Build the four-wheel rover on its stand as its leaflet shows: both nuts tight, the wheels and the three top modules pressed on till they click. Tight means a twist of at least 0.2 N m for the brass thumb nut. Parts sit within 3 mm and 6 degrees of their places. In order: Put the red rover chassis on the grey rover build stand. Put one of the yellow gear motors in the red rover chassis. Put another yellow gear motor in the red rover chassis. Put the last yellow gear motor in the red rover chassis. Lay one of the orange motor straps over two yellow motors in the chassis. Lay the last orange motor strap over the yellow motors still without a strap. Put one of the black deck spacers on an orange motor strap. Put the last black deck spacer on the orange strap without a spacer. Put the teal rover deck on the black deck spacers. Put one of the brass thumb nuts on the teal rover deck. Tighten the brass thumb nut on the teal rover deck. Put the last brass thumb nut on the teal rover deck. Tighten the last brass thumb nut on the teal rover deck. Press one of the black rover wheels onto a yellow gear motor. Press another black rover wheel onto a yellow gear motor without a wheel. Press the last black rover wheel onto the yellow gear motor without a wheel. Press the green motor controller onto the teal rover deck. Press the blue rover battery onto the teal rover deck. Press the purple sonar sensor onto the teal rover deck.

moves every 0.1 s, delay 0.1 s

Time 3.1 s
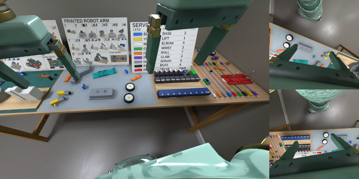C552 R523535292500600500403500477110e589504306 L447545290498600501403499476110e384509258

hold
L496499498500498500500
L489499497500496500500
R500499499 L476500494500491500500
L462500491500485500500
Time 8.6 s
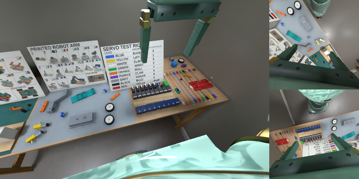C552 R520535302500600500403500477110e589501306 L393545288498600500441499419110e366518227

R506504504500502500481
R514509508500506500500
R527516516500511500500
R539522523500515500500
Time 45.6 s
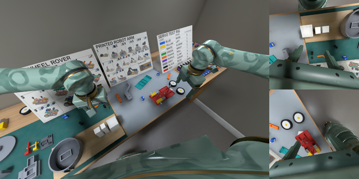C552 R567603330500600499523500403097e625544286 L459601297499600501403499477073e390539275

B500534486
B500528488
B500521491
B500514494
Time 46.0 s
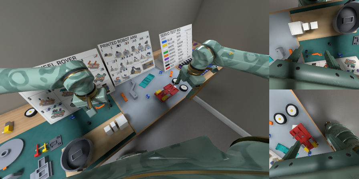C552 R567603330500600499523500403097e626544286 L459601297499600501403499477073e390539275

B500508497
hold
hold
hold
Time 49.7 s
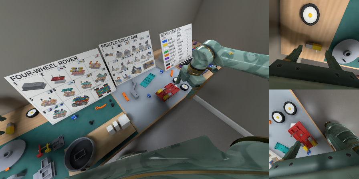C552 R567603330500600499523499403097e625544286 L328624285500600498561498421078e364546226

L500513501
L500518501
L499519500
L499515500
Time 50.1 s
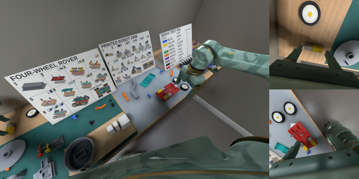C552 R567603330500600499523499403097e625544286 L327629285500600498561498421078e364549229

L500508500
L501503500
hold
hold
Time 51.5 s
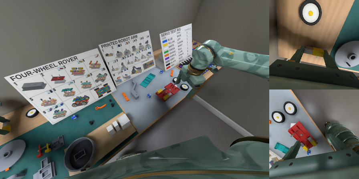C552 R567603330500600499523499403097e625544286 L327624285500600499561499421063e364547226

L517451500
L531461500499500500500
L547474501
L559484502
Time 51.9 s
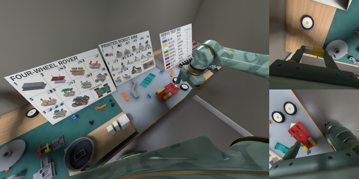C552 R567603330500600499523499403097e625544286 L339608286499600499561500421063e363541217

L564490501
L565493501
L565492501
L565491502
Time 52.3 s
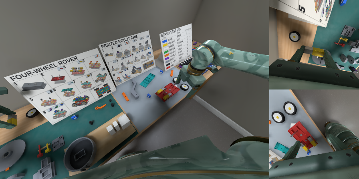C552 R567603330500600499523499403097e625544286 L366604286499600499561500421063e363541214

L563490503
L558491503e500495519
L544493501e501496517
L529494500
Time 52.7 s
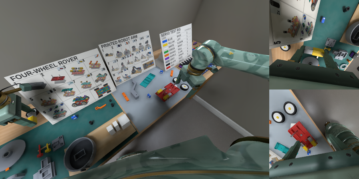C552 R567603330500600499523499403097e625544286 L389600287499600498561499421063e363540220

L515497499
hold
L501500500
hold
hold
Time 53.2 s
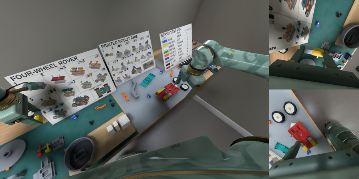C552 R567603330500600499523499403097e625544286 L393600287500600498561499421063e363540221

hold
B500499500
B500495502
B500490504
B500484507
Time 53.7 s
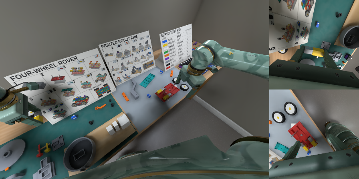C552 R567603330500600499523499403097e626544286 L393600288500600498561499421063e363540222

B500479509
B500473511
B500468512
B501464514
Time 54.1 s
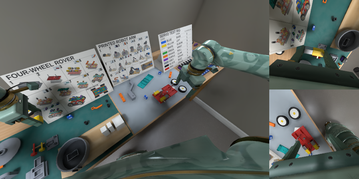C552 R567603330500600499523499403097e625544286 L393600288500600498561499421063e363540222

B501459517
B501454519
B501451520
B501448521
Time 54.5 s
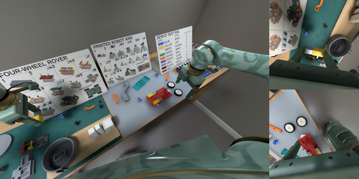C552 R567603330500600499523499403097e625544286 L393600288500600498561499421063e363540222

B501445522
B501443523
B501441523
B501440524
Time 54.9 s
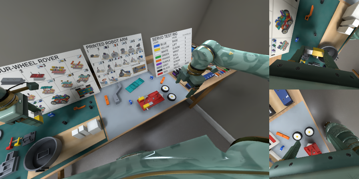C552 R567603330500600499523499403097e625544286 L393600288500600498561499421063e363540222

B501439525
B501439525
B501439524
B501440524
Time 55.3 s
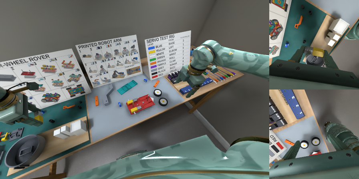C552 R567603330500600499523499403097e625544286 L393600288500600498561499421063e363540221

B501441524
B501444522
B501446521
B501448521
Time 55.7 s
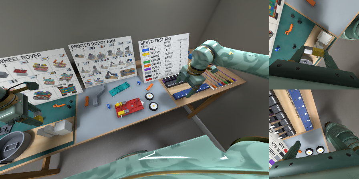C552 R567603330499600499523499403097e625544286 L393600288500600498561499421063e363540221

B501452520
B501456518
B500460516
B500464514
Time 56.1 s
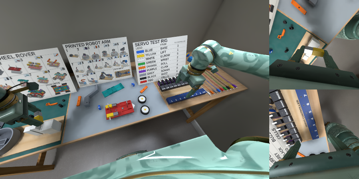C552 R567603330499600499523499403097e625544286 L393600287500600498561499421063e363540221

B500469512
B500474510
B500479509
B501485507
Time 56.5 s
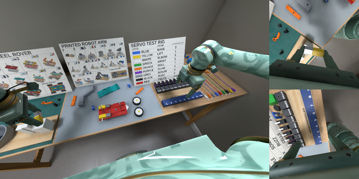C552 R567603330499600499523499403097e625544286 L393600287500600498561499421063e363540221

B500491504
hold
hold
hold
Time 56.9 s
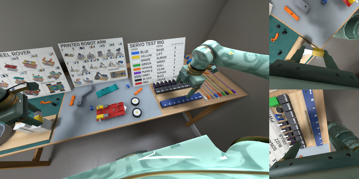C552 R567603330499600499523499403097e625544286 L393600288500600498561499421063e363540222

hold
hold
hold
hold
L508501501500497500500
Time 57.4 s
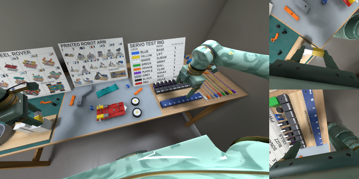C552 R567603330500600499523499403097e625544286 L393600288500600498561499421063e363540221

L518502503500493500500
L534502506500487500500
L547503509500481500500
L555505512500478500500
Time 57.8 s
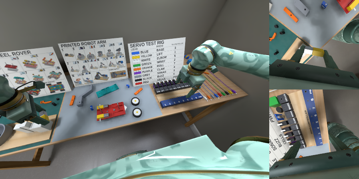C552 R567603330500600499523499403097e625544286 L403601289500600498572499430063e364541231

L559507513501477499500
L560508512501476499500
L559508512501476499500
L559507512501476500500
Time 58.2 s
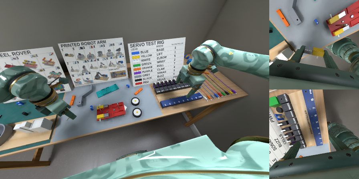C552 R567603330500600499523499403097e625544286 L428604295500600499591499459063e373547253

L559506513500476500500
L559506512500476499500
L558506511501476499500
L557507510501476500500
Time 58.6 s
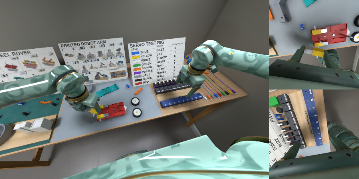C552 R567603330500600499523499403097e625544286 L453607299501600498600499493063e390554273

L554507510501478500500
L542508508501483500500
L528510505501488499500
L513516503500493499500
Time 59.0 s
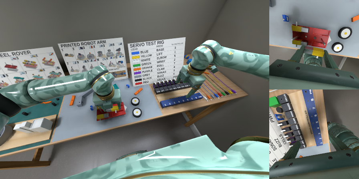C552 R567603330500600499523499403097e625544286 L473610303500600500598500521063e406560283

L503519501
L500517500
L499512500
hold
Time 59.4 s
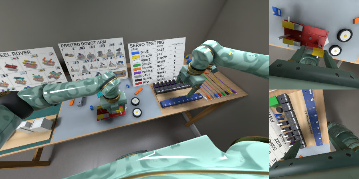C552 R567603330500600499523499403097e625544286 L475618304501600499597499525063e407565282

hold
L500500499
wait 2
L500499500
L500500500500500502500
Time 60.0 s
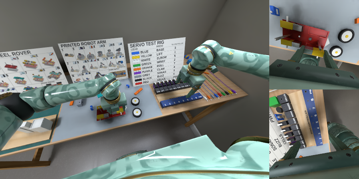C552 R567603330499600499523499403097e625544286 L475619304501600499597499525063e407565282

L501501499500500504500
L501503499499500505500e509490508
L500505500499500505500
L500507501499500503500
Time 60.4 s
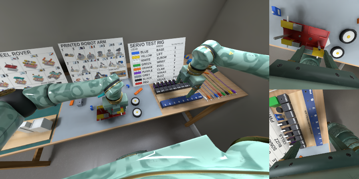C552 R567603330500600499523499403097e625544286 L475620304495600498597506525063e410562284

L499507501
L500506501
L502505501
L503504501501500499500
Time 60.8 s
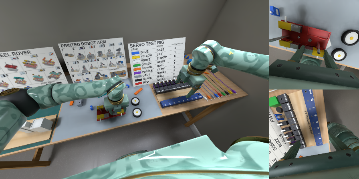C552 R567603330500600499523500403097e625544286 L476623304494600498597507525063e412563285

L501503500502500496500
L500503500502500494500
L500504500501500495500
L500503500501500497500
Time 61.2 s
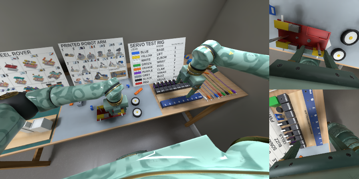C552 R567603330500600499523499403097e625544286 L476624304500600499597500525063e409566282

hold
hold
L500501500500500500514
L500501500500500500510
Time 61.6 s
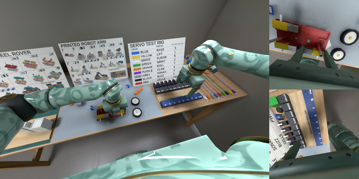C552 R567603330500600499523499403097e625544286 L476625304501600500597499525068e408566282

hold
hold
L500499499
hold
hold
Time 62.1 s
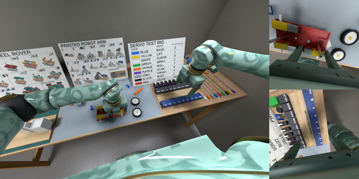C552 R567603330499600499523499403097e625544286 L476625304501600500597499525073e408567282

R500489500 L499481499
R500474499 L497464497
R499454499 L492464496
R498438499 L484475495
